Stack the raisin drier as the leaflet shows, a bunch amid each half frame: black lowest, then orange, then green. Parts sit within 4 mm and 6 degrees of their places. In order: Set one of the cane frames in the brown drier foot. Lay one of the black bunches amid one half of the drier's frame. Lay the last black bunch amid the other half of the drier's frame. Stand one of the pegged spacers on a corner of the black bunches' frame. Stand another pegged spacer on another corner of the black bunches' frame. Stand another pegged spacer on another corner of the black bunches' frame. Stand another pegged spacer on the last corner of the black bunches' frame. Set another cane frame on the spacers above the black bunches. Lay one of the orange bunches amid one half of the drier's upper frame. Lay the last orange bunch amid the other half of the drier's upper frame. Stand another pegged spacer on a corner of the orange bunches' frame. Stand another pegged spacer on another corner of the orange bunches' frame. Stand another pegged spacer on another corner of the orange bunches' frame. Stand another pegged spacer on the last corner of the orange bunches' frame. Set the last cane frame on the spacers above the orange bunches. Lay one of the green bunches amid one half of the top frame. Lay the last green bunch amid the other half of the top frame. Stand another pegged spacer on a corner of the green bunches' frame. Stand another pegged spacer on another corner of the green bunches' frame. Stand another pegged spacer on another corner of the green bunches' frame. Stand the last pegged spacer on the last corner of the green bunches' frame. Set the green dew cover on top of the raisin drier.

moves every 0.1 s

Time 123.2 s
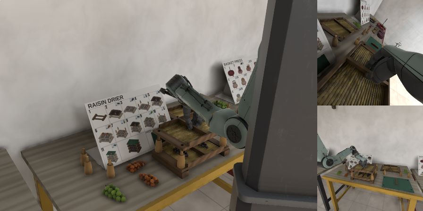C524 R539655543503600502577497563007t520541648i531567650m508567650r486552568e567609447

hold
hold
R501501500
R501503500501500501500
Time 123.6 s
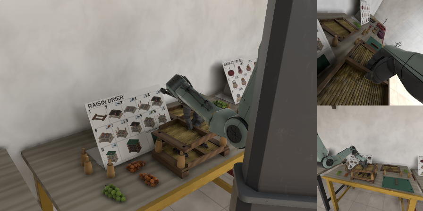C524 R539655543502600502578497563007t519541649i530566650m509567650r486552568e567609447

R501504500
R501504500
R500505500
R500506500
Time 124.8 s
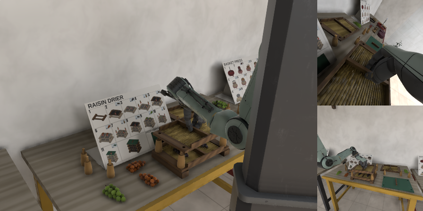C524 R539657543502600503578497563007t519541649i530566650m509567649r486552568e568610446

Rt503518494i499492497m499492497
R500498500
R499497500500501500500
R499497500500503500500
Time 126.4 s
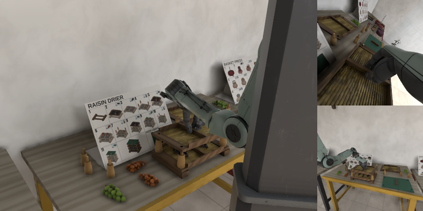C524 R539660543501600502581497559007t519542648i530567650m508568650r486552568e567609448

hold
hold
hold
hold
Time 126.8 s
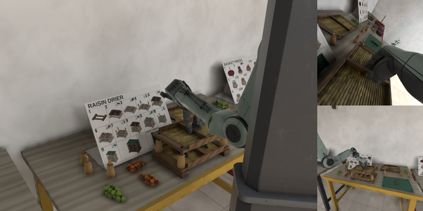C524 R539660543502600503581497559007t519542648i530567650m508568650r486552568e567609448

hold
Rt503517495m499490495
R500499500
R500496499
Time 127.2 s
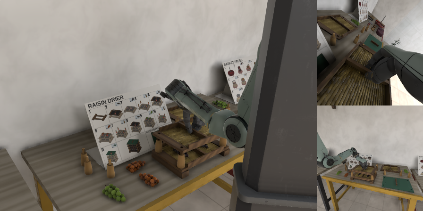C524 R539660543502600503581497559007t519541649i530567650m508567650r486552568e567609448

R500494499
R500493500
R500493500
R500494500
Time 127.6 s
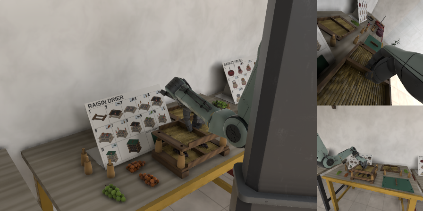C524 R539658543502600503581497559007t519541649i530567650m508567650r486552568e567609448

R500495499
R499496498503500498500
R499499498505500497500
R499503499
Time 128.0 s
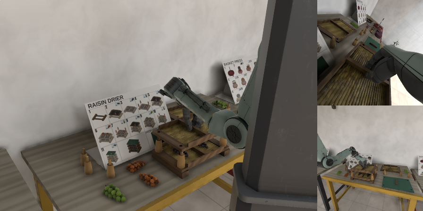C524 R539656543504600507580493559007t519541649i530567650m508567650r486552568e567609446

R500505500
R500505500
R501506500
R500500500
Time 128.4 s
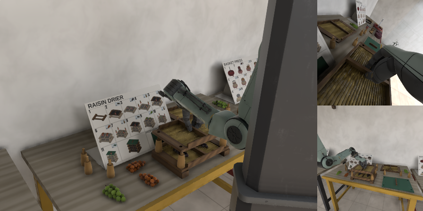C524 R539657543504600507580492559007t519541649i530567650m508567650r486552568e567609446

hold
R500500501
hold
hold
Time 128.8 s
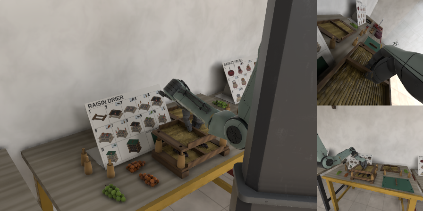C524 R539657543504600507580493559007t519541649i530567650m508567650r486552568e567609446

hold
hold
R500501500
hold
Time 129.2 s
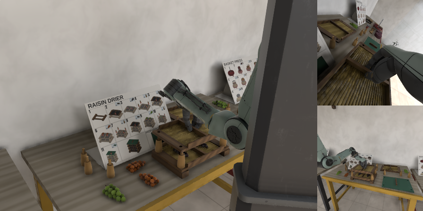C524 R539657543504600507580493559007t519541649i530567650m508567650r486552568e567609446

R500502500
hold
hold
R500500499
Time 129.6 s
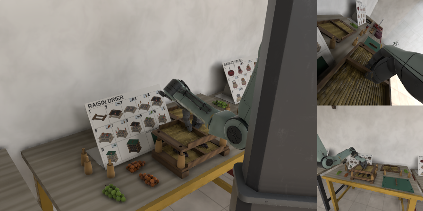C524 R539657543504600507580493559007t519541649i530567650m508567650r486552568e567609446

hold
R500500500
R499499501
hold
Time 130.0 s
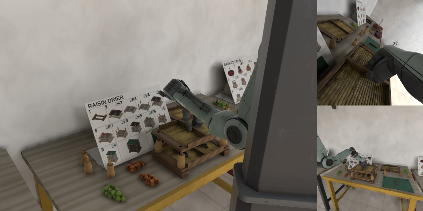C524 R539657543504600507580493559007t519541649i530567650m508567650r486552568e567609446

R500501501
R500502500
R500502500
R501501500
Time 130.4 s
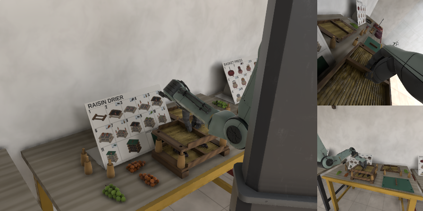C524 R539658543504600507580493559007t519541649i530567650m508567650r486552568e567609446

R501501500
R500502500
R500502500500500500500
R501501500499499501500
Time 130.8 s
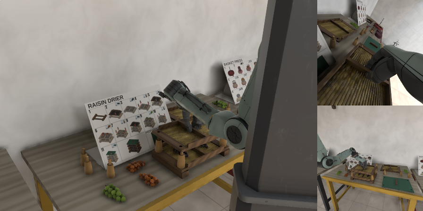C524 R539659543503600506580493559007t519541649i530567650m508567650r486552568e567609446

R501501500
R501501500499500501500
R500501500499500501500
R500501501
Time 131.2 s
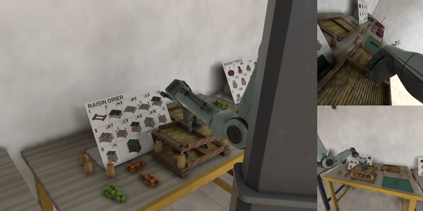C524 R539659543501600505580496560007t520541649i530567650m508567650r486552568e567609446

R500501500499500500500
R500501500499500501500
R500502500
R501502500
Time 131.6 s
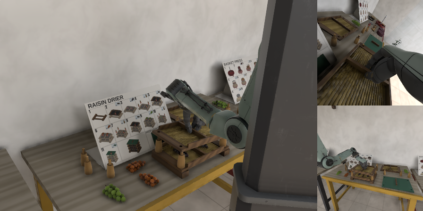C524 R539660543500600504580498560007t520541649i530567650m508567650r486552568e567609447

R500502500499500500500
R500503500
R500503500499500501500
R500504500
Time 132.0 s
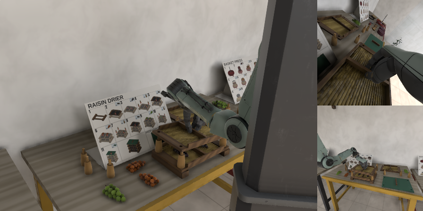C524 R539660543499600502580500560006t519542649i530567650m508567650r486552568e567609447

R500503500499499501500
R500503499499499501500
R500503500499500501500
R500500500500500500500
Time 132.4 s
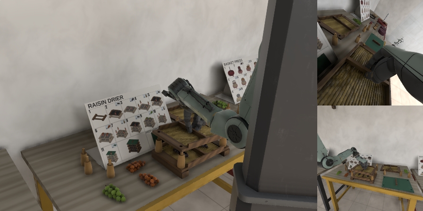C524 R539660543497600501580502560006t519541649i530567650m508567650r486552568e568609447

hold
hold
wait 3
R500498500
R500495500
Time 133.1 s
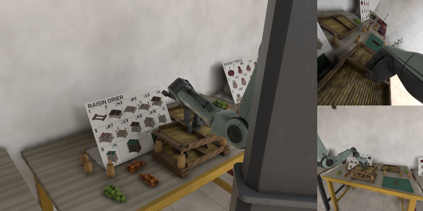C524 R539660543497600502579501561007t520541649i530567650m508567650r486552568e568609447

R500494500
R500493500
R500493500
R500494500501500499500
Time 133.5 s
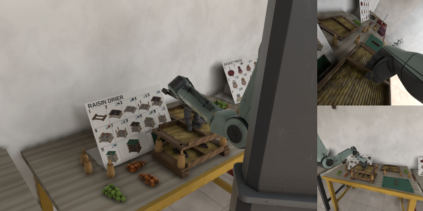C524 R539657543498600502579501561007t520541649i530567650m508567650r486552568e568609447

R500497499503499496500
R499499498505498494500
R499502498504499496500
R500504499
